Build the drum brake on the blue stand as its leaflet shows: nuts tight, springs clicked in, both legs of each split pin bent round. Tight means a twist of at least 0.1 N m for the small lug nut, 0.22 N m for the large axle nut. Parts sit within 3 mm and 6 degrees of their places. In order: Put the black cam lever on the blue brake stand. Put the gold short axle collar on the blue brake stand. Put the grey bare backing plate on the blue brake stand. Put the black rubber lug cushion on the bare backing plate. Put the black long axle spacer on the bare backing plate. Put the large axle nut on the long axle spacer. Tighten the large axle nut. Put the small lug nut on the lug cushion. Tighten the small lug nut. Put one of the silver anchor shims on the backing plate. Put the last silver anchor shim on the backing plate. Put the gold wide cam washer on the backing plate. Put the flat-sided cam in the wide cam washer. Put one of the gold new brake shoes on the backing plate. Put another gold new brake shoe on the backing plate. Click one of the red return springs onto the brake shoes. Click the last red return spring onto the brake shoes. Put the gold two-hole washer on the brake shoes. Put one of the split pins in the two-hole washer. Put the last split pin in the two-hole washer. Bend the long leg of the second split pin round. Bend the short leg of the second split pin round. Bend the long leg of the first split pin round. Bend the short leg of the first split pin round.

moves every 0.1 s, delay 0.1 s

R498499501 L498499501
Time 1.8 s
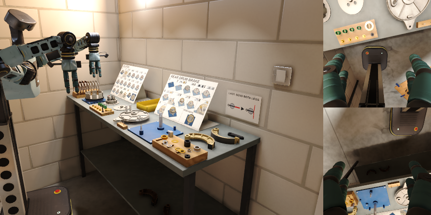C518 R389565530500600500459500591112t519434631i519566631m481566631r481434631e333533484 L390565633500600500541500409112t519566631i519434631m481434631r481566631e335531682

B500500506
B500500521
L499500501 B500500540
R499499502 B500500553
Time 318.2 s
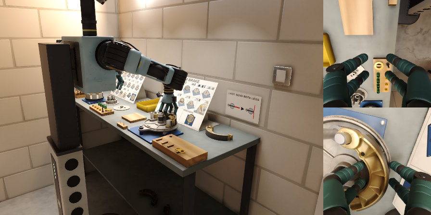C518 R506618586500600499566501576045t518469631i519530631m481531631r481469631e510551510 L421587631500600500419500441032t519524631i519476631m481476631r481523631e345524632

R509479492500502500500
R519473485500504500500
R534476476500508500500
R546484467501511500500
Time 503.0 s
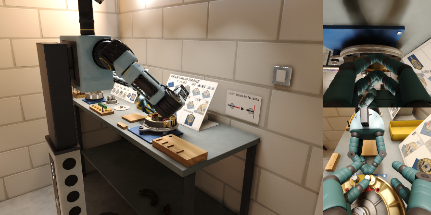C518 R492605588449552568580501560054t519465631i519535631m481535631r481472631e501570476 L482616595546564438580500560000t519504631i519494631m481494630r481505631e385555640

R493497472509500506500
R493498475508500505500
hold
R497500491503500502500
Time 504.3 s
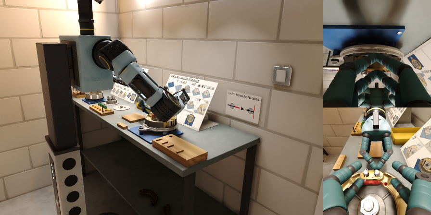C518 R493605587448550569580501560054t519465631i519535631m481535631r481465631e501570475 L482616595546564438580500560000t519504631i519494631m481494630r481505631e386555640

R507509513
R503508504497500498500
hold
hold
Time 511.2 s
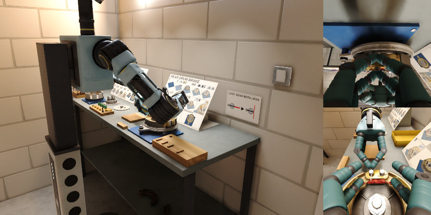C518 R489604580446542573581500559054t519465631i519535631m481535631r481465631e497572466 L477614590546564439580500560000t519504631i519494631m481494630r481505631e381553641

L500503498
L500503498
L500503498
L499503499t500491495i500515492m500513494r500486493
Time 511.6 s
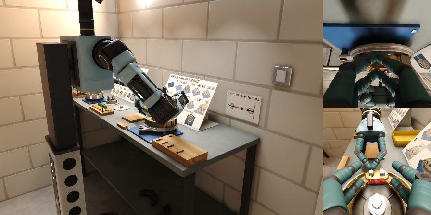C518 R489604580446542573581500559054t519465631i519535631m481535631r481465631e497572466 L477615590546564438580500560000t519504631i519494631m481494630r481505631e381554641

L499503498t500494497i500510496m500507497r500492496
hold
Lm500508497
L500501499
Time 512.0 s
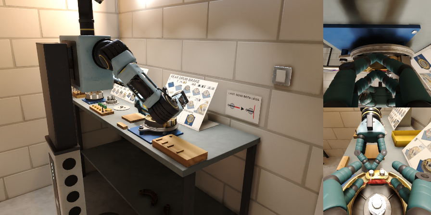C518 R489604580446542573581500559054t519465631i519535631m481535631r481465631e497572466 L477616590546564438580500560000t519505631i519493632m481494631r481506631e381554641

hold
hold
hold
L500502499
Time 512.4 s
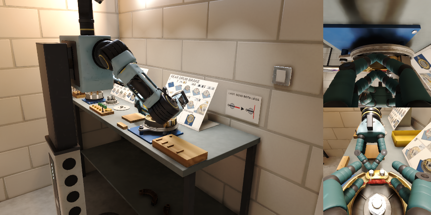C518 R489604580446542573581500559054t519465631i519535631m481535631r481465631e497572466 L477616590546564438580500560000t519505631i519493632m481494631r481506631e381554641

hold
hold
R493500496499500499500
R484501492496500497500
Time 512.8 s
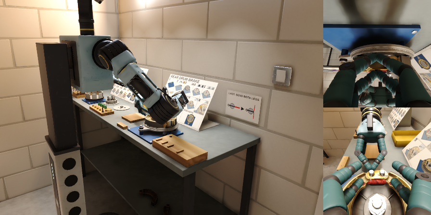C518 R488604579446542573581500559054t519465631i519535631m481535631r481465631e497572466 L477616590546564438580500560000t519505631i519493632m481494631r481506631e381554641

R475501488494500495500
R470501486492500494500 L500501499501500501500
R470503486492500494500
R473504487493500495500 L500502499
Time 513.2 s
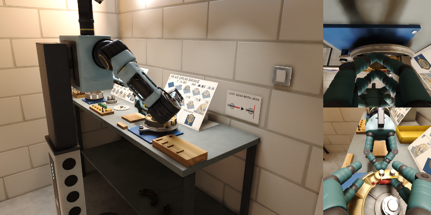C518 R480605575450552569581500559054t519465631i519535631m481535631r481465631e498570462 L477616590546564439580500560000t519505631i519493632m481494631r481506631e382554641

R480507490495500496500
R488508494497500498500
R494508497
hold
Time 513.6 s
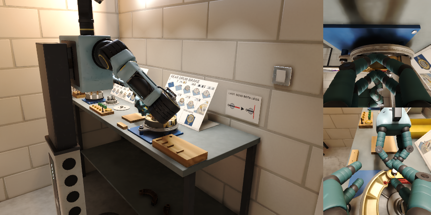C518 R476607573451555568581499559054t519465631i519535631m481535631r481465631e498569460 L477616590546564439580500560000t519505631i519493632m481494631r481506631e382554641

hold
hold
hold
R501500500
R502499502
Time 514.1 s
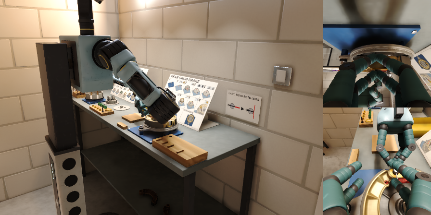C518 R476608574451555568581500559054t519465631i519535631m481535631r481465631e497569460 L477616590546564439580500560000t519505631i519493632m481494631r481506631e382554641

R504499503
R504499503
R504500503
R504500503
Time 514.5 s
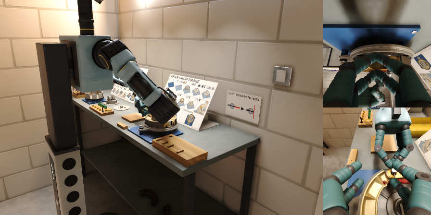C518 R477608575451555567581500559054t519465631i519535631m481532631r481465631e498570461 L477616590546564439580500560000t519505631i519493632m481494631r481506631e382554641

R504500503m500503500
R504500503m500505501
R504500502m500506501
R504500502m500508501
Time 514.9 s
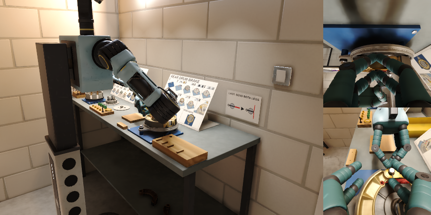C518 R478608575451555567581500559054t519465631i519535631m481529630r481465631e498570462 L477616590546564439580500560000t519505631i519493632m481494631r481506631e382554641

R504500502m500510501
R504500503m500512501
R503500504m500514501
R502500504m500515501
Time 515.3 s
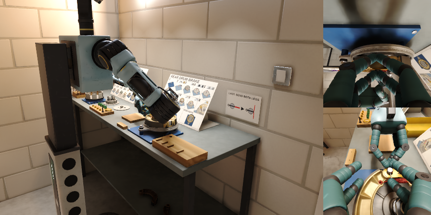C518 R479608576451555567581500559054t519465631i519535631m481528630r481465631e498570463 L477616590546564439580500560000t519505631i519493632m481494631r481506631e382554641

R501500504m500517501
R500500505m500519501
R499500505m500520501
R499500505m500520500
